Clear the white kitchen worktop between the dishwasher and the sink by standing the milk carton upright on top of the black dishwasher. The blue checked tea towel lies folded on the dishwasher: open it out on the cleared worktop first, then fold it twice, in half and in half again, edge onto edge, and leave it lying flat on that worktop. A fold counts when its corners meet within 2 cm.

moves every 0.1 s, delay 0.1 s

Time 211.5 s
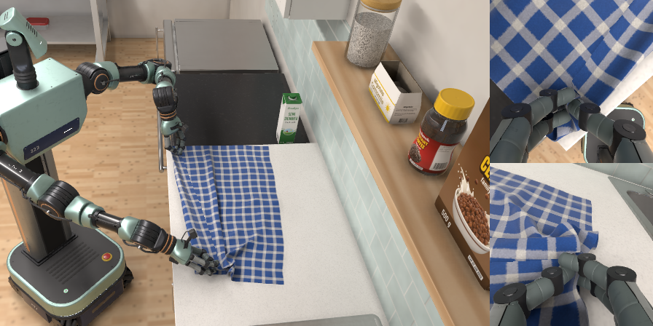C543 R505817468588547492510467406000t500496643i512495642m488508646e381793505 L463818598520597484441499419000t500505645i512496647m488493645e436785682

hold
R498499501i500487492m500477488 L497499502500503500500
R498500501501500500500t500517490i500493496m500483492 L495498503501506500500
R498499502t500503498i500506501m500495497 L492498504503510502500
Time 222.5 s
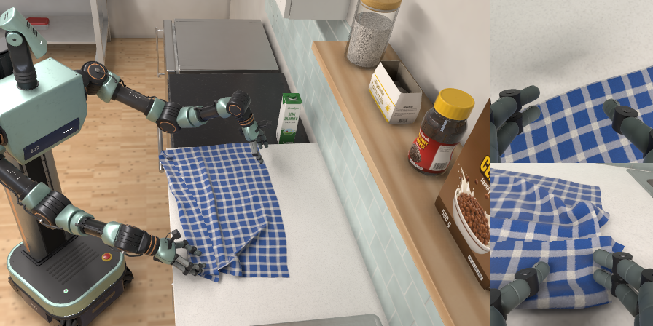C543 R492818473587549508518483403045t500468645i512530646m488531647e373807507 L543806595542591496488502401065t500542645i512459647m488459646e455795622

R486500499500497500500m500498500 L486497526501495509500
R487500499501497500500 L490497516501497506500
R490500499 L495498507
R493501498 L498499501500499501500
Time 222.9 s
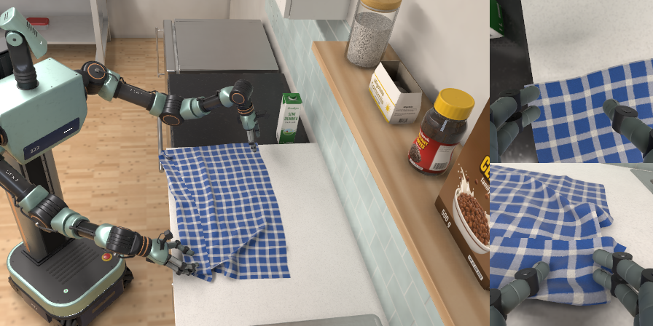C543 R487818473587549512522484404044t500468645i512530646m488530647e370810506 L537805607529596501496503400065t500542645i512459647m488459646e457792629

L498499500
R498500500m500500499
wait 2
R498500500
hold
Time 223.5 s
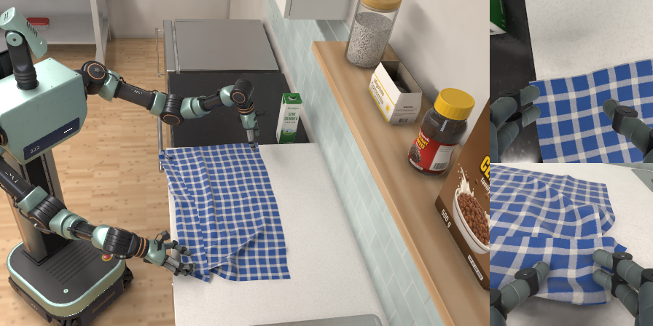C543 R485818473587549512523484404044t500469645i512530646m488530646e369811506 L537805608528596501497502400065t500542645i512459647m488459646e457791629

L498498498
hold
Rm500500501
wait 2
L499502500
L499507500
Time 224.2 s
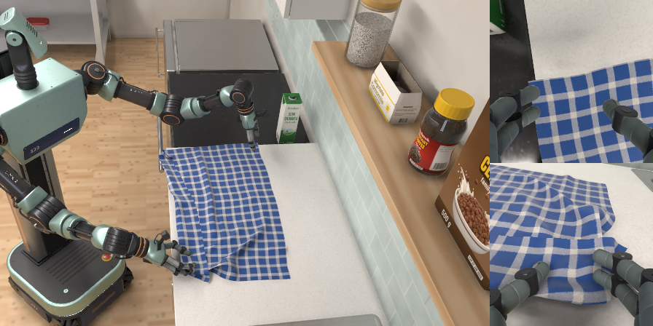C543 R485818473587549512523484404045t500469645i512530646m488530647e369812506 L537805607528596501497502400065t500542645i512459647m488459646e457791629

L499513500
L499517500
L498518499
L498519499
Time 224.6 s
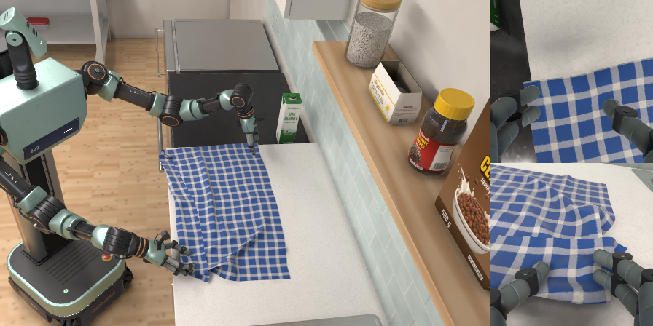C543 R485818473587549512523484404045t500469645i512530646m488530647e369812506 L537811607528596501497502400065t500542645i512459647m488459646e456794630

L499515500
L498510500
L499505500
L499503500t500496500i500504500m500504500
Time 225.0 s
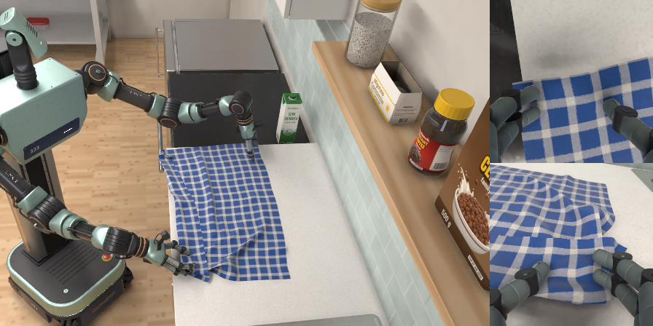C543 R485818473587549512523484404045t500469645i512530646m488530647e369811506 L537818607528596501497502400065t500542645i512459647m488459646e454798631

Lt500495500i500505500m500505500
Lt500495500i500505500
Lt500495500i500505500m500505501
L499502498500501500500t500495500i500505500
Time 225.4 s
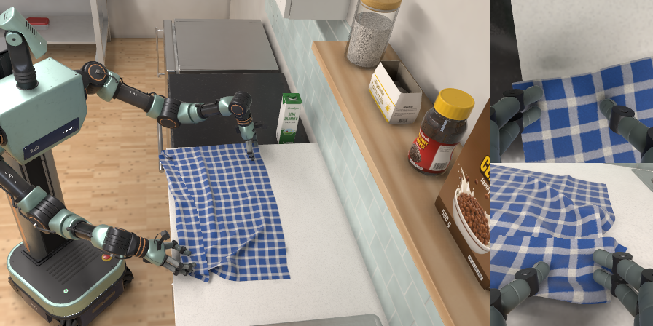C543 R485818473587549512523484404045t500469645i512530646m488531647e369811506 L537818608528596502497503400059t500538645i512463647m488461646e454798631

Lt500495500i500505500
L499502498500500500500t500495500i500505500m500501500
Lt500495500i500505500m500501500
L499502499500500500500t500495500i500505500
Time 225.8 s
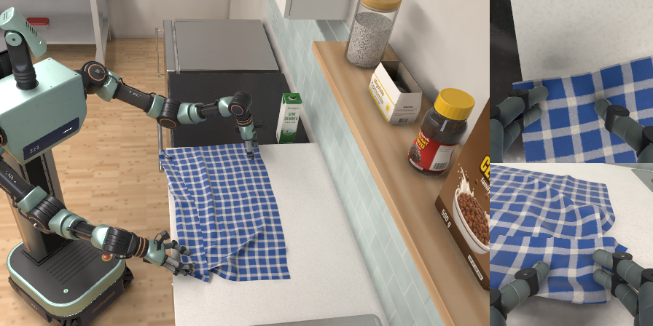C543 R485818473587549512523484404045t500469645i512530646m488531647e369811506 L537818607528596503496504400050t500532645i512469647m488461647e454798631

Rm500499499 Lt500495500i500506500m500501500
Lt500495500i500506500
L499502500501500501500t500495500i500505500
Lt500495500i500506500m500501500
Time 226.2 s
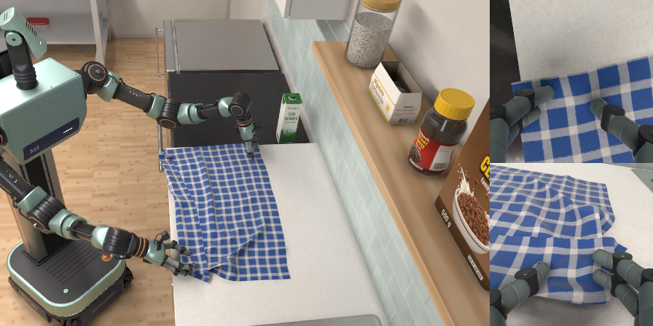C543 R485818473587549512523484404044t500468645i512530646m488530646e369811506 L537818607528596503496504400044t500528646i512475647m488460646e454798631

L498502501502500500500t500495500i500506500
R499500500 Lt500495500i500506500
Rm500500501 L499502501502500500500t500494500i500506500
Lt500494500i500506500
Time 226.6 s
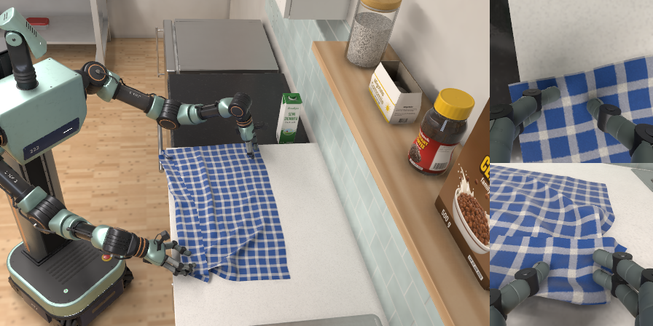C543 R485818473587549512523484404044t500468645i512530646m488530646e369811506 L537818607528596504496505400036t500524646i512481647m488461646e454798630

L499503501503500500500t500494500i500506500
Lt500494500i500506500
Rm500501500 L499503502503500501500t500494499i500506499
L499503502503500501500t500494499i500506499
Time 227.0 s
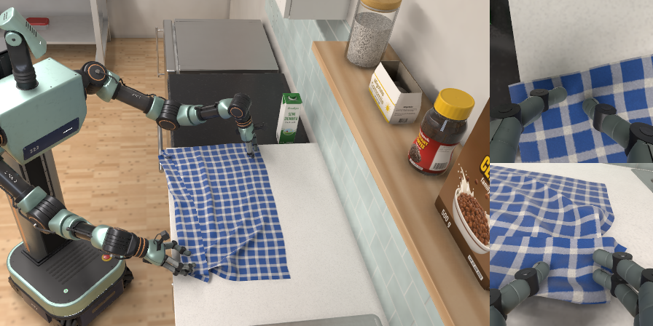C543 R485818473587548512523484404044t500468645i512530646m488530647e369811506 L537818606529596506496507400028t500520646i512488647m488461646e454798629

Lt500494500i500506500
L499503502502499500500
Lt500496500i500504500
Lt500495500i500505500
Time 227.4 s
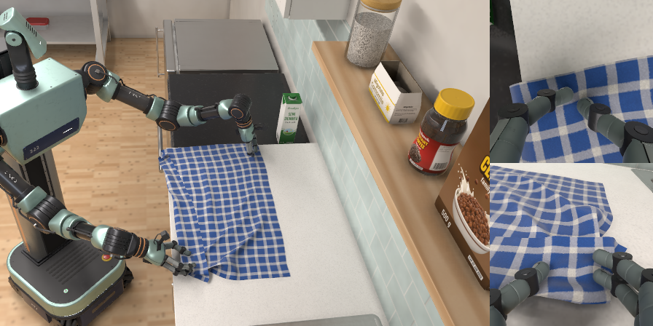C543 R485818473587548512523484404045t500468645i512530646m488530647e369811506 L537818607529595508496510401020t500514646i512494647m488461646e454798628

L499502502t500495500
L499500501t500495500i500503500
L499499501t500495500
Lt500495500
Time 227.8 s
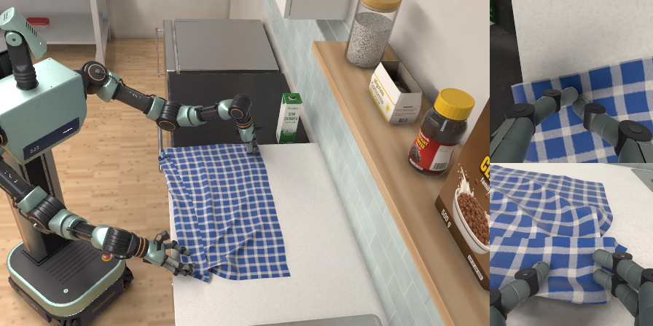C543 R485818473587549512523484404045t500469645i512530646m488531647e369811506 L537818607529595509496510401013t500509646i512498647m488461646e454798628

L499499501501500500500t500495500
Lt500494499
Lt500493497i500507497m500506500
Lt500482489i500517491m500516498
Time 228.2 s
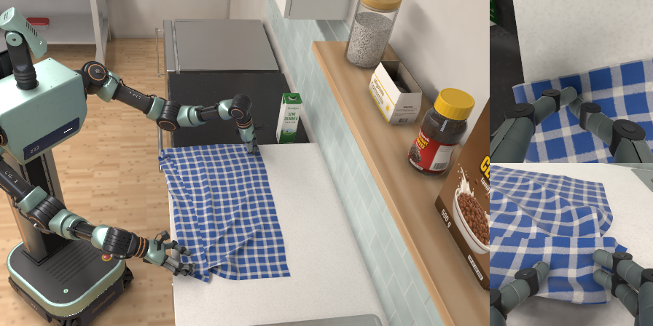C543 R485818473587549512523484404045t500469645i512530646m488531646e369812506 L537818607528595510496511401010t500506646i512497648m488461646e454798627

Lt500472481i500525485m500525495
R499500500 L498497499t500498500i500502499m500502500
L498493499t500504504m500502502
L499490500t500505504m500500503
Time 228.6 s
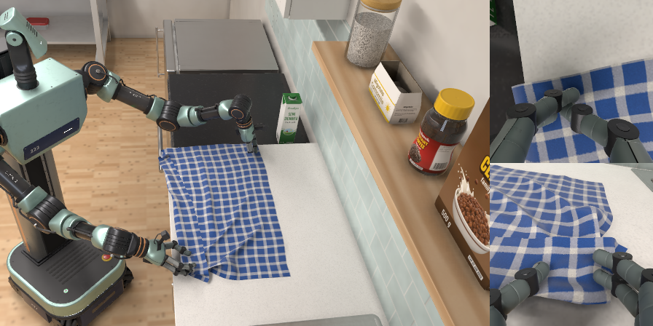C543 R485818473587549512523484404045t500469645i512530646m488531646e369812506 L537818607528595510496511401000t500496641i512500646m488479644e454798627

L499492500t500507502i500497500m500503501
Lt500507501i500497500m500505500
Lt500508501i500497500m500505500
Li500496500m500505500
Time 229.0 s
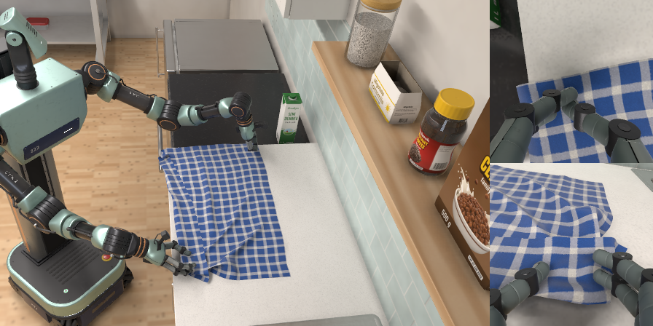C543 R485818473587549512523484404045t500469645i512530646m488531646e369812506 L537816607528595510496511401000t500499643i512498647m488477647e454797627

Rm500500501 Lt500516502i500487501m500508500
Lt500524502i500478501m500498500
L498498500t500515503i500486502m500504500
L498496500t500513501i500487501m500494500
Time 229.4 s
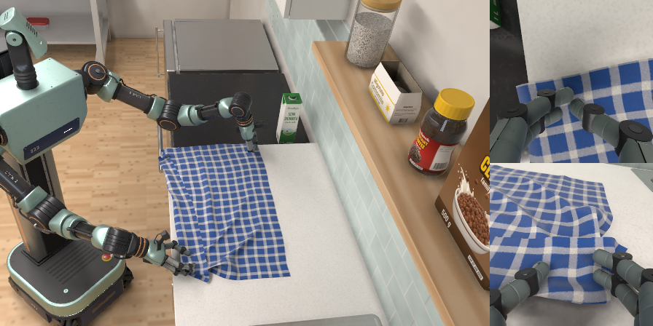C543 R485818473587549512523484404045t500469645i512530646m488531647e369812506 L537816607528595510496511401008t500512644i512490647m488484647e454797627

L499495500500501500500t500514500i500485500m500487500
R499500501 L499495500499504499500t500522500i500478500m500478500
R498500502500499500500 L497496500499506499500t500523500i500476499m500476500
L496497500499508499500
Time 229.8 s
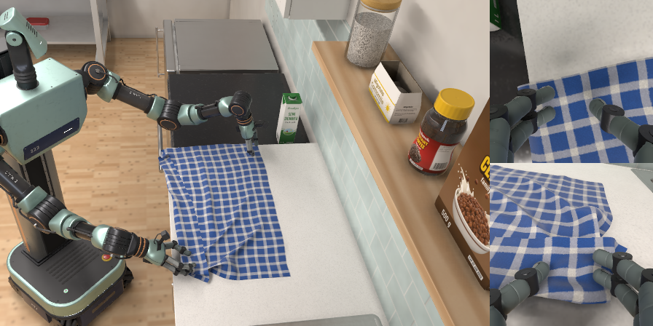C543 R485818473587549512523484404045t500469645i512530646m488530647e369812506 L537814607529595508494511401042t500531645i512471647m488472647e455797628

R498500502m500500499 L496498500498510498500
R497500503 L496498500498511498500t500502501i500497500
R497500504m500499499 L496499500498512498500
R497500504500499500500 L496498501497513498500
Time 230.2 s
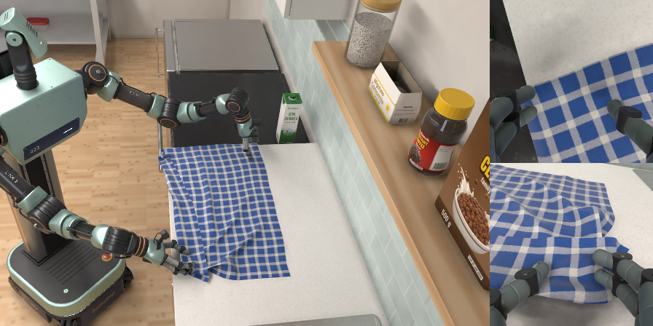C543 R484818474586549513524483404045t500469645i512530646m488532647e369812507 L536814607532595502480509402074t500547645i512455647m488456647e453798633

R497500503m500498500 L496499501497513498500
R497500503m500497500 L496499501498513498500
R497500503 L496499500498513497500
R497500503 L496498500497513497500
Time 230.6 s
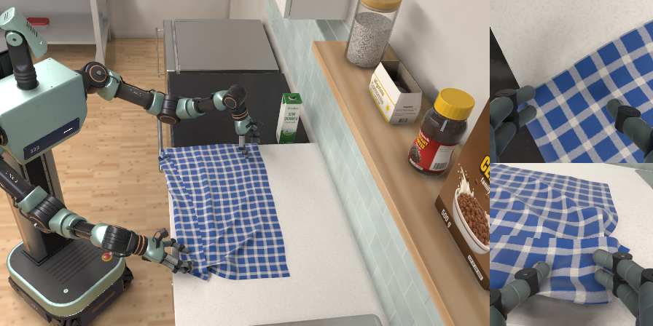C543 R484818476586549513524483404045t500469645i512530646m488532647e368813508 L535814607534594492461506408074t500546646i512455647m488455647e452799640

R497500503500499500500 L496498501497513498500
R497500504 L496499500498513498500
R497500503m500497499 L496499500498513498500
R497500503 L496499501497512498500
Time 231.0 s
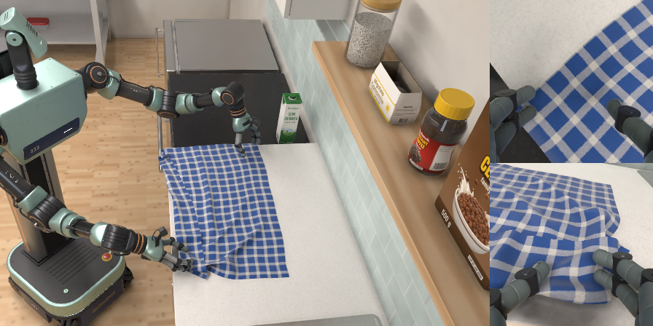C543 R483818477586549514525483405045t500469645i512530646m488531647e368814509 L533814607535592482444505418074t500546646i512455647m488455647e450799647

R497500504m500497500 L496499501497512498500
R497500504500499500500 L496499500498513498500
R497500503 L496499500498513498500
R497500503 L496499500498512498500
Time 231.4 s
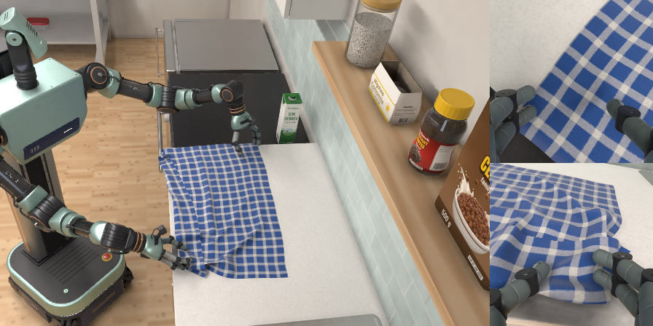C543 R482818478586549514526482405044t500469645i512530646m488530646e367815510 L532814607533590472429504430074t500546646i512455647m488455647e449798654

R497500503 L497499501497511498500
R498500503 L497501501498510498500
R498500502500499500500 L497503501499508498500
R498500501t500499500 L497506499499505499500
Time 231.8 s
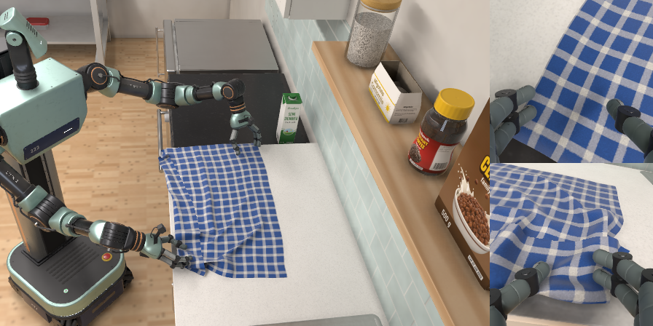C543 R482818479586549514526482405044t500469645i512530646m488530647e367816511 L531814607530588463418505443074t500546646i512455647m488455647e448796658

L498507499499503499500
Rt500499501 L499506500
R498500501m500499500 L499505500
L498503500
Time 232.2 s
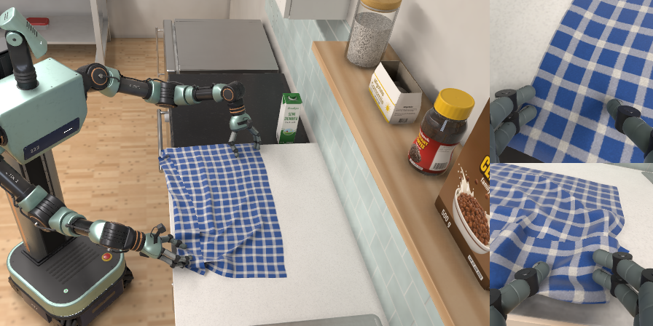C543 R481818480586549515527482405044t500468645i512530646m488530647e367816511 L531817607530587461415505447074t500546646i512455647m488455647e446797660

L498502500t500496500i500505500m500505500
Lt500496499m500505500
hold
Rt500499499 Lt500496500i500505500m500505500
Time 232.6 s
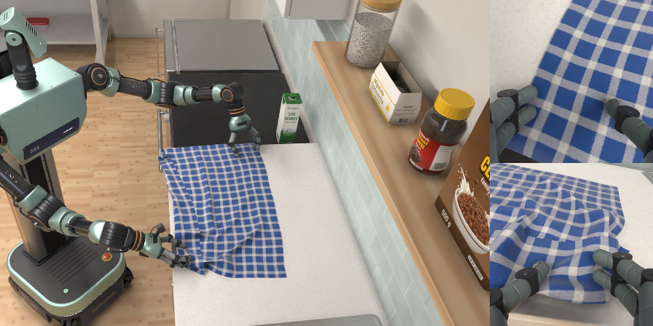C543 R481818480586549515527482405044t500468646i512530646m488530647e367816511 L531818607530587461415506447070t500544646i512458647m488455647e446797660

Lt500495500i500505500m500505500
L498502500500500500500t500495500i500505500
Rm500500499 L498502500501500500500t500495500i500505500m500501500
Lt500495500i500505500
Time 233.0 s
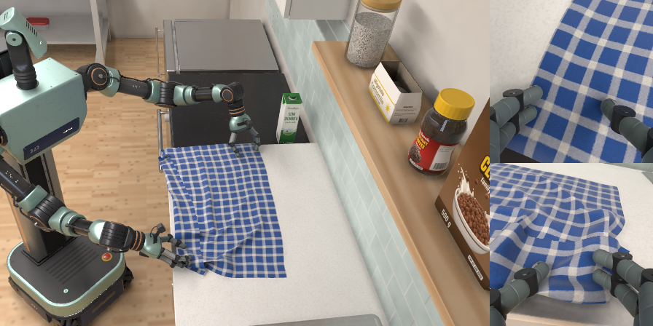C543 R481818480586549515527482405045t500468645i512530646m488530647e367816511 L531818607531587461415506448063t500539646i512463647m488456646e446797660

Lt500495500i500505500
Rt500500501 L499502500501500499500t500495500i500506500
Rm500500501 Lt500495500i500506500
L500502501501499499500t500495500i500506499
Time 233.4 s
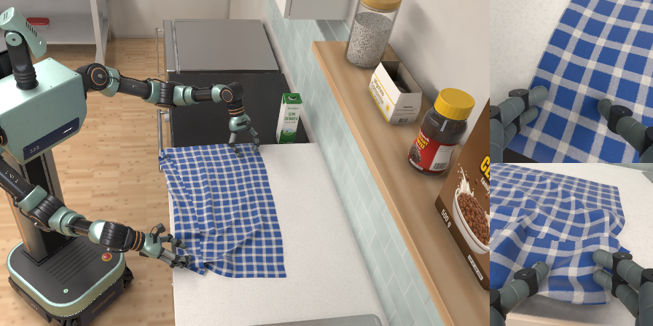C543 R481818480586549515527482405045t500468645i512530646m488530646e367816511 L531818607531587461415507448056t500536645i512469647m488457646e446797660

L500502501501499499500t500495500i500506499
Lt500495500i500506500
L500502501502500498500t500495500
Rt500500499 Lt500495500i500504500
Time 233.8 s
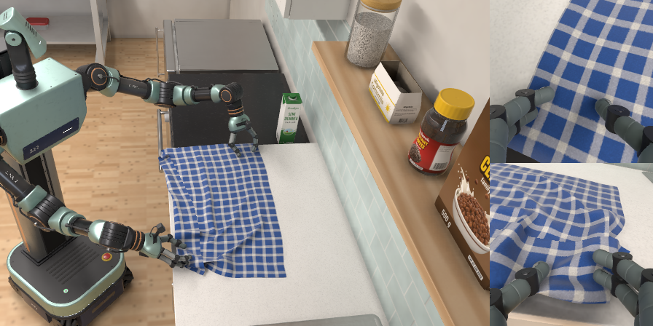C543 R481818480586549515527482405045t500468646i512530646m488531647e367816511 L530818607531587462415508448050t500533646i512476646m488457646e446797661

Lt500495500i500505500
Lt500495500i500505500
Lt500494500i500505500
Li500505500
